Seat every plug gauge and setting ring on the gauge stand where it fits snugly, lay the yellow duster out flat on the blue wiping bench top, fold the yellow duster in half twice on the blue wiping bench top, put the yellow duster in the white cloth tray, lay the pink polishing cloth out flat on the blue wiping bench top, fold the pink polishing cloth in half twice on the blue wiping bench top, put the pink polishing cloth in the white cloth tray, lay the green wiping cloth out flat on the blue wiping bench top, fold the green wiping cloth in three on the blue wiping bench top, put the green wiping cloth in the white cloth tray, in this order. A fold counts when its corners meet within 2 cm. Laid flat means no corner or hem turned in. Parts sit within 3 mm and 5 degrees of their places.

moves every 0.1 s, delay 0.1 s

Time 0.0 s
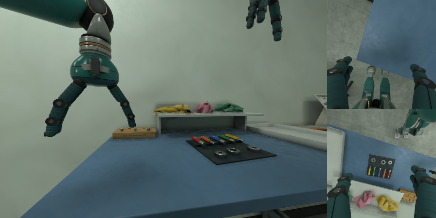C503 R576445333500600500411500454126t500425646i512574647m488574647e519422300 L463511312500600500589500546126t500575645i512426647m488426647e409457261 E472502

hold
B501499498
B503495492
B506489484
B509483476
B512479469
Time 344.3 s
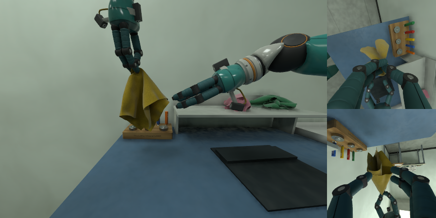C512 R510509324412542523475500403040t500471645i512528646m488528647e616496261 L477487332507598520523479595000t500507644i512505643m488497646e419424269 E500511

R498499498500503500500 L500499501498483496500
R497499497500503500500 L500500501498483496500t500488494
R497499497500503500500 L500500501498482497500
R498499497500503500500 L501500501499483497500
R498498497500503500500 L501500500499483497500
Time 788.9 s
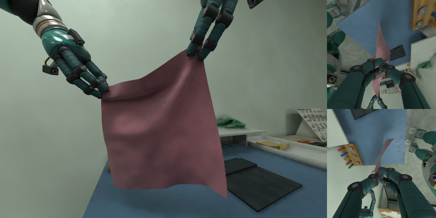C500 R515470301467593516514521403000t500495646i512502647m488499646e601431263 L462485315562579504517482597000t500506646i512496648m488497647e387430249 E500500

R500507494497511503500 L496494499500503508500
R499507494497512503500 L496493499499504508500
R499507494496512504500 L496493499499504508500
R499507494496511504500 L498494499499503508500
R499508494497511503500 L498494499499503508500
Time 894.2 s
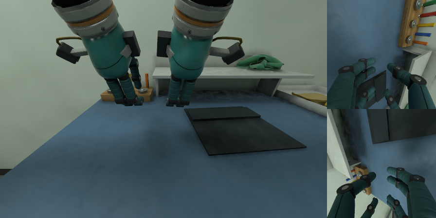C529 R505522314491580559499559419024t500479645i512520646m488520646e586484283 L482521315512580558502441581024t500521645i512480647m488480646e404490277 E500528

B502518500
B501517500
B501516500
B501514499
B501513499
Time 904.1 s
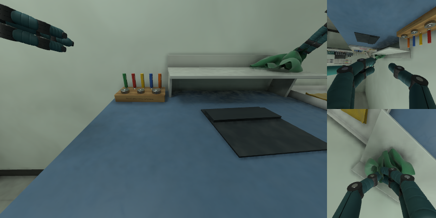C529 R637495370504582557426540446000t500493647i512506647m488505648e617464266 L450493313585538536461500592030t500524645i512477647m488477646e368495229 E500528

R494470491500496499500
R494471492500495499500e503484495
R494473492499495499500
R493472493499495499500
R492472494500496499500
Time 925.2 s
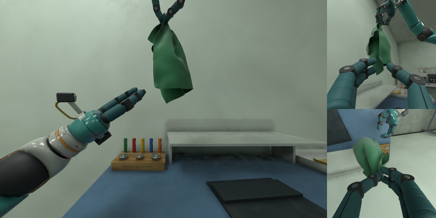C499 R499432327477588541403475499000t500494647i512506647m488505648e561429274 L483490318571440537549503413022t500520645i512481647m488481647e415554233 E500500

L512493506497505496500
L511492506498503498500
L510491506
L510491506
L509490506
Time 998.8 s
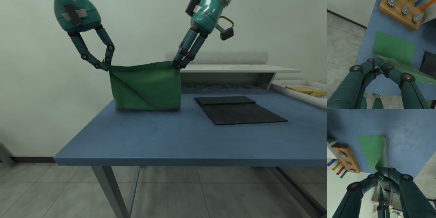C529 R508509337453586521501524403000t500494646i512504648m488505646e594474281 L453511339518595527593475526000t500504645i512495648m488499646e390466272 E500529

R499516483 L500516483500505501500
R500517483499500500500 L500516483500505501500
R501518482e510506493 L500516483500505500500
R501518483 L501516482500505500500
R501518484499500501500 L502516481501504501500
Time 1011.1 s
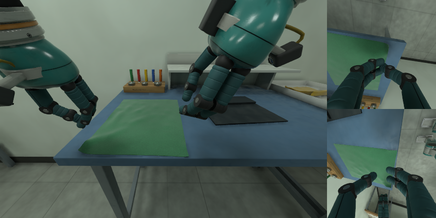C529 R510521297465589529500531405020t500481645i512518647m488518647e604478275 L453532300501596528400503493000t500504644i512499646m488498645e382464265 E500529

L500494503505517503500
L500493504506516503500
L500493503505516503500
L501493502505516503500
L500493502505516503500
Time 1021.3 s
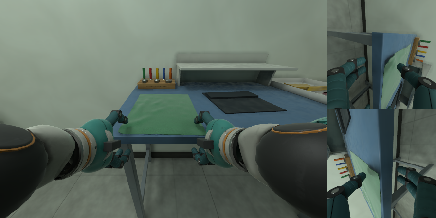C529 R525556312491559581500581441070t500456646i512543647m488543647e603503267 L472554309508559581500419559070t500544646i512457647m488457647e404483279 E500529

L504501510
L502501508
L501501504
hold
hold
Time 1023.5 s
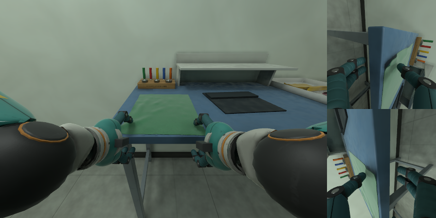C529 R525559311491559581500581441070t500456646i512543647m488543647e602504266 L474558313508559581500419559070t500544646i512457647m488457647e406486280 E500529

R500504500 L499505500
hold
hold
L500501501t500497499
R500501500t500503500
R500501498 L500500499t500496500
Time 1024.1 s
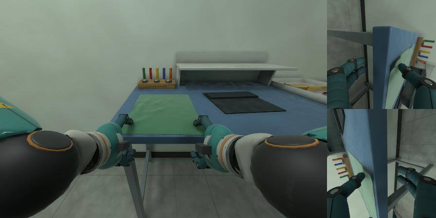C529 R525560311491558581500581442072t500454645i512543647m488543647e602505266 L473560313508558581500419559072t500546645i512457647m488457647e406487280 E500529

R500501496t500504500 L500500496
R500501494 L500500493t500495500
R500501493t500505500 L500500491
R500501492 L500500490t500495500e502501501
R500502491t500505500 L500501491t500495500
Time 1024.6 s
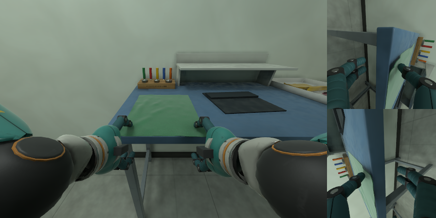C529 R525559309491558581500581442071t500454645i512543647m488543647e602506266 L473559310508558581500419559071t500545645i512457647m488457647e406487279 E500529

R500502491t500505500 L500501491t500495500
R499502491t500506500 L500501491t500495500
R500502491 L500501491
R500501491 L500501491t500495500
R501501491t500507500 L500501491
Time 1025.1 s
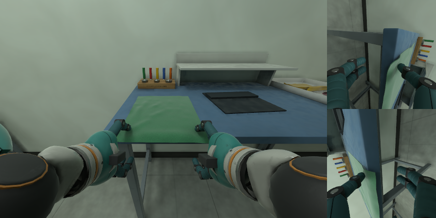C529 R525559305491558581500581442071t500454645i512543647m488543647e602507265 L473559306508558581500419558070t500545645i512457647m488457647e406489279 E500529

R501502491 L500501492t500494500
R500502493 L500501493
R500503495t500507500 L500501494
hold
R501502498
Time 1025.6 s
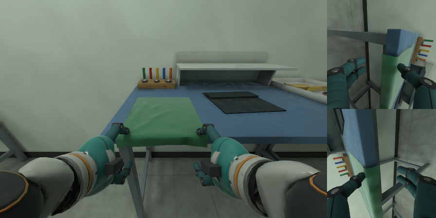C529 R525559302491558581500581442071t500455646i512543647m488543647e602509264 L473559302509558581500419558070t500544645i512457647m488457647e407490279 E500529

hold
hold
Rt500507500
hold
Rt500508500
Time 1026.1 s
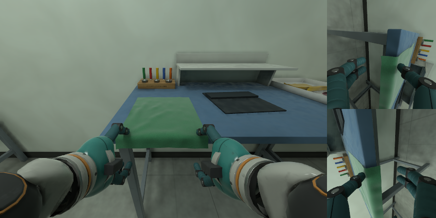C529 R525559301491558581500581442070t500455646i512543647m488543647e602509264 L473559302509558581500419558070t500544645i512457647m488457647e407490279 E500529

hold
hold
hold
hold
Rt500507499
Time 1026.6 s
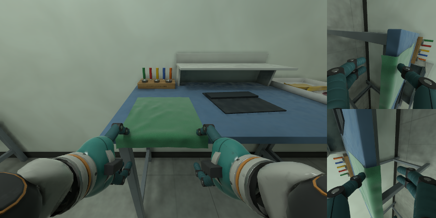C529 R525559301491558581500581442070t500456646i512543647m488543647e602509264 L473559302509558581500419558070t500544645i512457647m488457647e407490279 E500529

hold
R501501500 L500499500500500500500
R500498500500500500500 L501496500501500500500
R500495501502500500500 L500494501502500500500
R500493503502500500500 L500493502502500500500
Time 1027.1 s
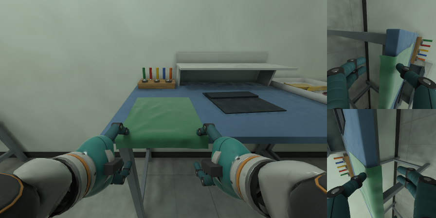C529 R525558301491557581500582442067t500459645i512543647m488543647e602508264 L473558302509557581500418558066t500540645i512457647m488457647e407490279 E500529

R500493505503500500500t500501500 L500493504503500500500t500503500
R500494507503500500500t500496501 L501494507504500500500t500504500
R500497508503500500500t500494501 L501497508503500500500t500504500
R500498509503500500500 L500498508503500500500
R500498508503500500500t500497500 L499497508503500500500
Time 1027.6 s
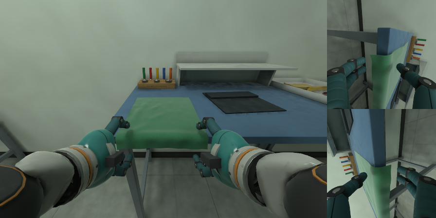C529 R525555305491552585500585447069t500457646i512543647m488543647e602507265 L474555306509552585500415552069t500543645i512457647m488457647e407489279 E500529

R500497508503500500500 L499497508503500500500t500501500
R500496508503500500500e498495504 L499497508503500500500
R500496508503500500500 L499497507
R501495504502500500500 L499495503502500500500
R501494498502500500500 L500494498502500500500
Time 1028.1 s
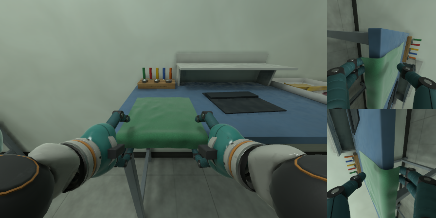C529 R525553309491548587500588452070t500456646i512543647m488543647e602506266 L473553309509549587500413549069t500544645i512457647m488457647e406488279 E500529

R500492495 L500493495502500500500
R499493494 L501492495
R500493496 L500492497
R500493497 L500493498
R500495498 L500496499
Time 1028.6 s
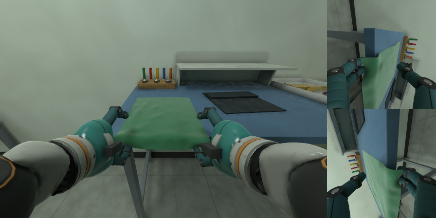C529 R525549307491547588500588453070t500456646i512543647m488543647e602505266 L473548307509547588500412547069t500544645i512457647m488457647e406487280 E500529

hold
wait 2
R500501497t500502500i500498500m500498500 L499501497t500497500i500503500m500502500e502499501
R500502494t500511500i500489500m500489500 L499502493t500489500i500511500m500511500
R500503492t500512500i500488500m500488500 L500502491t500488500i500512500m500512500
R500502492t500512500i500488500m500488500 L500503491t500488500i500512500m500512500
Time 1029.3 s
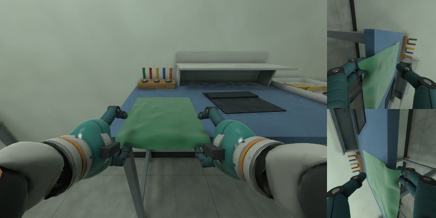C529 R525549305491547588500588453059t500462646i512538647m488537647e602506266 L473548305509547588500412547058t500538646i512463647m488463647e407487280 E500529

Rt500512500i500488500m500488500 Lt500489500i500512500m500512500
Rt500504499i500497499m500497499 Lt500496499i500503499m500503499
Rt500503500i500497500m500497500 L500500500t500498500i500503500m500503500
R500501500t500503499i500497499m500498499 Lt500497499i500502499m500503499
Rt500510498i500492499m500493499 Lt500491498i500507499m500508499
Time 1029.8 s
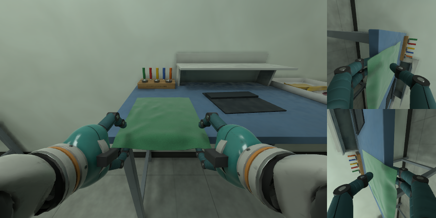C529 R525549303491547588500588453038t500472645i512527646m488527646e602506265 L473549304509547588500412547037t500527645i512473646m488473647e407488280 E500529

Rt500501500i500499500m500499500 Lt500499500i500501500m500501500
Rt500505499i500496499m500496499 Lt500495499i500504499m500504499
Rt500497501i500501501m500500501 Lt500503502i500498501m500499501
Lt500497500i500503500m500503500
Lt500502501i500500501m500499501
hold
Ri500499500m500499500 Lt500500501m500501500
Rt500504500i500494500m500495500 Lt500496500i500505500m500505500
R500501500m500495500 L500501500t500495500i500505500
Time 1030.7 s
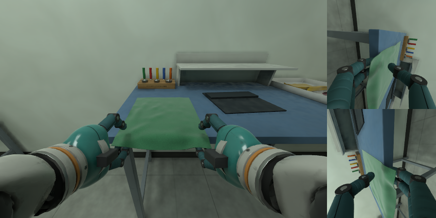C529 R525549303491547588500588453030t500476645i512523647m488523647e602507265 L473549304509547588500412547028t500523646i512477647m488478647e407488280 E500529

R500502500t500504500i500494500m500495500 L500502500t500495500i500505500m500505500
R500502500t500504500i500494500m500495500 L501502500t500495500i500505500m500505500
R500502500t500504500i500494500m500495500 L501502500t500495500i500505500m500505500
R501503499t500504500i500494500m500495500 L501502500t500495500i500505500m500505500
Rt500504501i500494500m500495500 L500503500t500495500i500505500m500505500
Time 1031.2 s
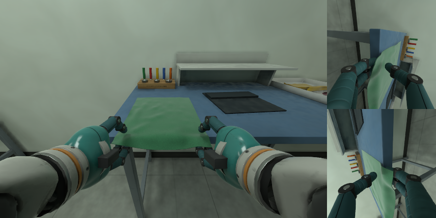C529 R525550303491547588500588453015t500482645i512514647m488515647e602507265 L473550304509547588500412547012t500515645i512485647m488486647e407489280 E500529

R500502500t500504501i500494500m500495500 L500503500t500495500i500505500m500505500
Rt500505500i500494500m500494500 Lt500495500i500505500m500505500
R500502499t500506500i500494500m500494500 L500501500t500495500i500505500m500505500
Rt500506500i500494500m500494500 Lt500495500i500505500m500506500
Rt500506500i500494500m500494500 Lt500495500i500505500m500506500
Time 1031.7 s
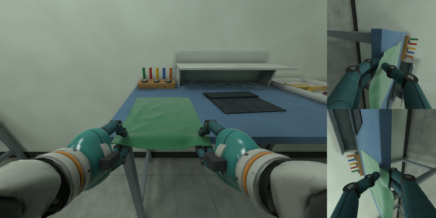C529 R525551303491547588500588453002t500489646i512506647m488508647e602507265 L473551304509547588500412547000t500508646i512491647m488492647e408489279 E500529

Rt500506499i500495499m500494499 Lt500494500i500506500m500506500
Rt500507499m500494499 Lt500498499i500507499m500507499
Rt500505497i500494497m500496498 Lt500494497i500505498m500506497
Rt500509496i500492496m500493497 Lt500490496i500508497m500509496
Rt500512494i500490495m500491495 Lt500486494i500509496m500511495
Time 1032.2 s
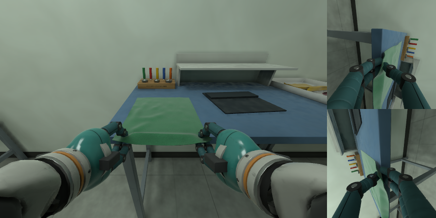C529 R525551303491547588500588453000t500491647i512504648m488505648e602508265 L473551304509547588500412547000t500508647i512495648m488495648e408490279 E500529

Rm500491496
hold
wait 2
Rt500513494i500489495m500490496 Lt500486494i500510495m500512495
Rt500517492i500486494m500487494 Lt500481491i500514493m500515493
R500497499498500500500t500518491i500486493 L499497499498500500500t500481490
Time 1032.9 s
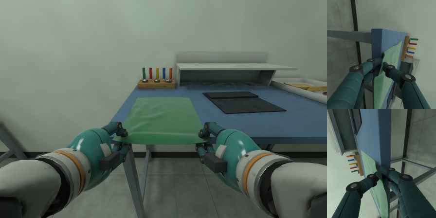C529 R525551303491547588500588453000t500492646i512503647m488504647e602508265 L473551304509547588500412547000t500507647i512495648m488495648e408490280 E500529

R499492498495500500500 L499493498495500500500m500515492
R499487498492501500500m500487493 L500488498491499500500
R499485497489501499500 L501486498488499500500
R500486497487500499500 L501486497487500500500m500515493
R500486497486500500500 L501486497487500500500
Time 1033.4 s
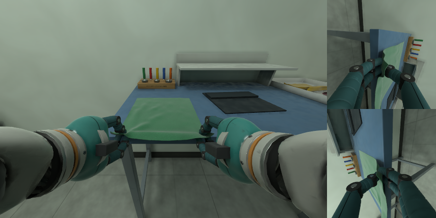C529 R524546301492558581500581441000t500492646i512501647m488504647e603501268 L473546302508559581500419559000t500505646i512495648m488496648e404480280 E500529

R501488497486501500500 L500487497487499501500
R500489497487501499500 L500488498487499501500
R500489499487500499500 L500489498487500500500
R500489500487500499500 L499488498487500500500
R500489500487501499500 L499488499486500501500
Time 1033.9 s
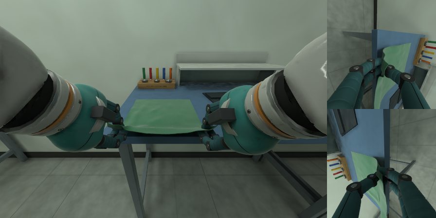C529 R525541300493575566500566425000t500492646i512501647m488504647e603494271 L473540301507575566500434575000t500505646i512495648m488496648e401470280 E500529

R500490499487501500500 L500489499486499501500
R500490499486500500500 L500489499486499500500
R500489500486500499500 L500489499487500500500
R499488500487500499500 L500488500487500501500
R499489500488500499500 L500490500487500501500
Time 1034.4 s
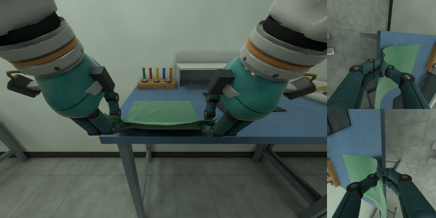C529 R524535299494590543501543410000t500493646i512501647m488504647e602484274 L473534299506590543500457590000t500505646i512495648m488496648e399457277 E500529

R500491501490500500500 L500492501490500500500
R500494501493501500500 L500495501493499500500
hold
R500499500499500500500
hold
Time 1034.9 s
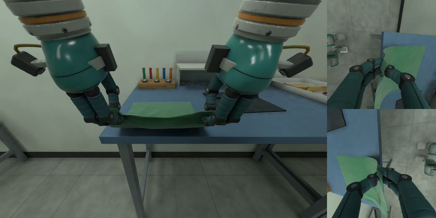C529 R524531299495595531500531405000t500493646i512501647m488504647e602481275 L473531299505595531499469595000t500505646i512495648m488496648e399455277 E500529

hold
hold
R500500503498500499500 L499500503497500500500e501495500
R499500507495500499500 L499499507494500501500
R499500512491500499500 L500499513492500501500
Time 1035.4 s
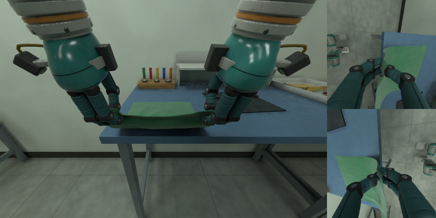C529 R524531300495596527500528404000t500493646i512501647m488504647e601481276 L473531301504596527500473596000t500505646i512495648m488496648e399453277 E500529

R499501516489500499500 L500500515490500501500
R499502517490500499500 L500501516489500501500
R500502516490500499500 L500502516490500501500
R500503516491501499500 L500503516491500501500
R500504516492500499500 L499503516492500501500
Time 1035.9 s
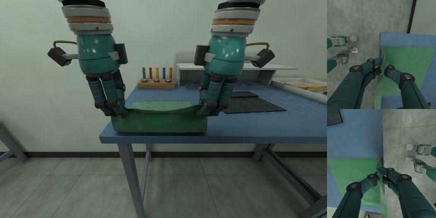C529 R524532308497600509500509400000t500493646i512501647m488504647e596480279 L473531309503600509500491600000t500505646i512495647m488496648e403455280 E500529

R500506515493500499500 L499505515492500501500
R500507515493500499500 L499507514493500501500
R500508514493500499500 L499508514494500501500
R500508514494500499500 L499508514494500501500
R501510513495500499500 L500510513495500501500
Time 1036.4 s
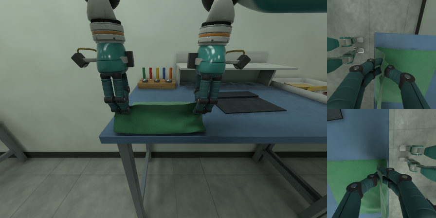C529 R524536316499600495501495400000t500493646i512501647m488504647e589482282 L473535316501600495500505600000t500505646i512495647m488496648e409459283 E500529

R501511512496500499500 L500511512495500501500
R501511510496500499500 L500510511496499500500
R499511509496500499500 L500510511496499500500
R499512509496500500500 L500512510496500500500
R499512509496500500500 L500513509496500500500
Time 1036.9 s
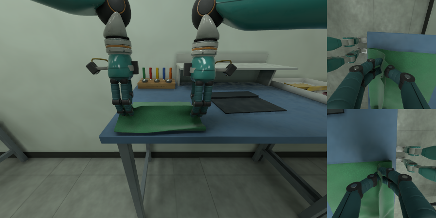C529 R524541321500599488501488401000t500493646i512501647m488504647e584483283 L473540321500599487499513599000t500505646i512495647m488496648e414464285 E500529

R500510508496500500500 L500511508497500501500
R500508506 L500508506497500501500
R500505503499500500500 L500504503
hold
L500500500
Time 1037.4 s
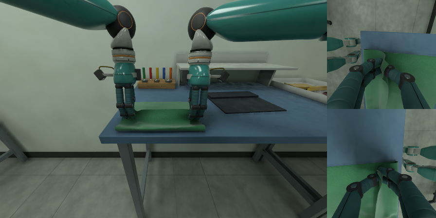C529 R524546324500598482501482402000t500493646i512501647m488504647e580486284 L473544324500598482500518598000t500505646i512495647m488496648e419468287 E500529

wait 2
R501501502 L500502501
R501503503 L499504502
R500504503 L499504503
R500503503 L499503503
L499502502
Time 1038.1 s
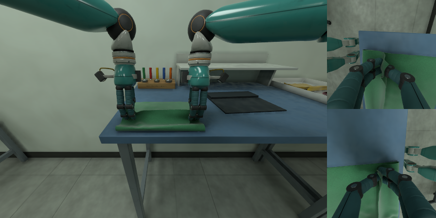C529 R524547325500598483501483402000t500493646i512501647m488504647e579486284 L473546325500598483500517598000t500505646i512495647m488496648e419469287 E500529

hold
R500501500
hold
hold
hold
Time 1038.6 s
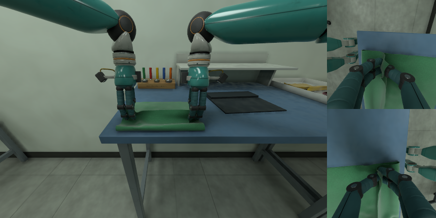C529 R524547325500598483501483402000t500493646i512501647m488504647e579486285 L473546326500598483500517598000t500505646i512495647m488496648e419470287 E500529

hold
Rt500515492i500489494m500488494 Lt500485492i500512494m500513494
Rt500506496i500500498m500498497 Lt500495496i500503497m500503497
Rt500493499i500512500m500509499 Lt500508499i500492499m500491499
Rt500488500i500517500m500514500 Lt500514499i500487499m500486499
Rt500487501i500517501m500514501 Lt500515500i500486500m500485500
Rt500492501i500510501m500509501 Lt500509500i500492500m500491500
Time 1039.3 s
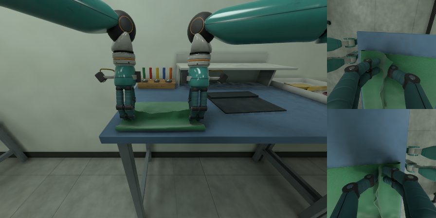C529 R524547325500598483501483402011t500485645i512512646m488513646e579486285 L472546326500598483499517598010t500514645i512487646m488487646e419470287 E500529

Rt500498500i500503500m500503500 Lt500503500m500497500
hold
Lt500499500
hold
R500500502 L500500502
R500500507 L500500506e505498501
R500500511 L500500510
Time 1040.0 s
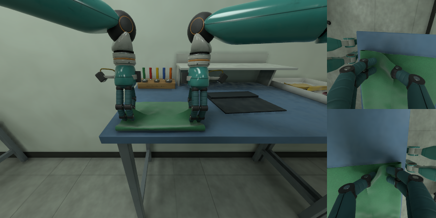C529 R524547326500598482501482402020t500481646i512518646m488518646e578486285 L472546326500598483499517598020t500519645i512482646m488482646e420470287 E500529

R499500514501500500500 L500500513501500500500
R499500516502500500500 L500500515502500500500
R499498515503500500500 L499498516503500500500
R501496514504501500500 L499496516504500500500
R501493514505500500500 L500493514504501500500
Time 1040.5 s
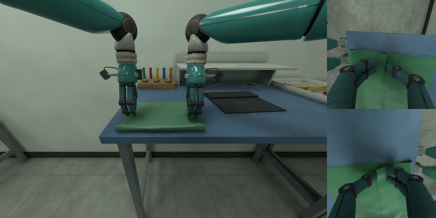C529 R524547333500599485501485401020t500481646i512518646m488518646e573485286 L472546334500599485499515599020t500519645i512482646m488482646e424470288 E500529

R501490513505500500500 L501490513505500500500
R500488511504500500500 L501489513505500500500
R499488510504500500500 L500489512504500500500
R499487510504500500500 L500488510504500500500
R500486510504500500500 L500487508504500500500
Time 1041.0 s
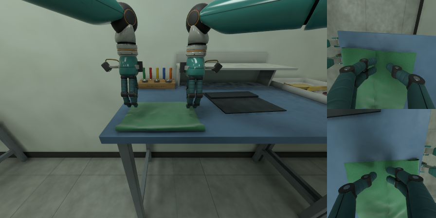C529 R524540341500600494500494400020t500481646i512518646m488518646e572481287 L472540341500600494500506600020t500519645i512482646m488482646e426467288 E500529

R501485508503500500500 L500487507503500500500
R501485507502500500500 L500486507502500500500e502490500
R501486507502500500500 L501485507502500500500
R501488507502500500500 L501486506502500500500
R500490506502500500500 L500489505502500500500
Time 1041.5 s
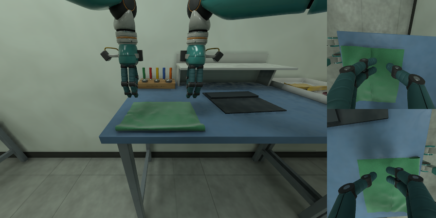C529 R524533344500600498501498400020t500481646i512518646m488518646e572477288 L473533345500600498500502600020t500519645i512482646m488482646e426463288 E500529

R499492504e499491501 L499491504
R500496501
hold
hold
hold
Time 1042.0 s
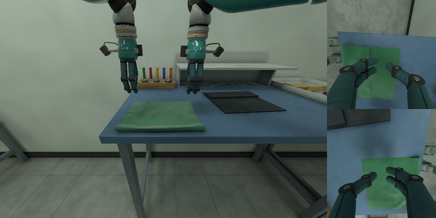C529 R524531346500600500501500400020t500481646i512518646m488518646e571474288 L473530346500600500500500600020t500519645i512482646m488482646e426462288 E500529

R500502502t500492500i500508500m500508500 L500503502t500508500i500492500m500492500
R499505505 L500506504
R499512509 L499512507
R499517512 L498516510499500500500
R499520513499500499500 L499519511
R500519512 L499520511
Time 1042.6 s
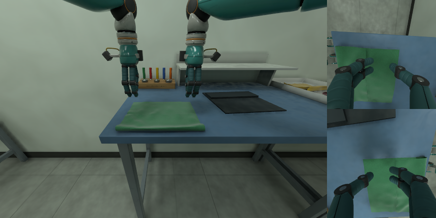C529 R524535349500600499501499400035t500473646i512526646m488526647e567476288 L472535349500600499500501600035t500527645i512474646m488474646e430465289 E500529

R499519511500500500500 L499519511500500500500
R499518510 L500518509
R499514507 L501514506
R500509504 L500510503
R500505502 L500505501
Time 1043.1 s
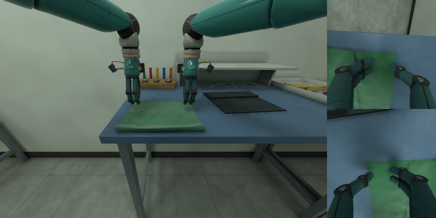C529 R524545355500600498500498400036t500473646i512526646m488526647e554480288 L472545354500600498500502600036t500527645i512474646m488474646e439473289 E500529

hold
hold
hold
R500502501 L500502500
R500504501 L501504501
R500506500 L501506501
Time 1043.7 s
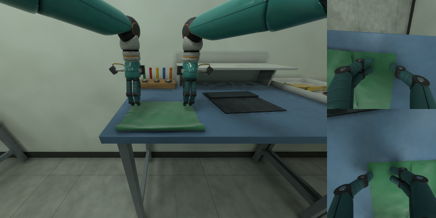C529 R524546355500600498500498400036t500473646i512526646m488526647e553480288 L472546354500600499500501600036t500527645i512474646m488474646e439474289 E500529

R501507500 L501507501
R501506500 L501506501
R500505500 L501504501
L500502501
hold
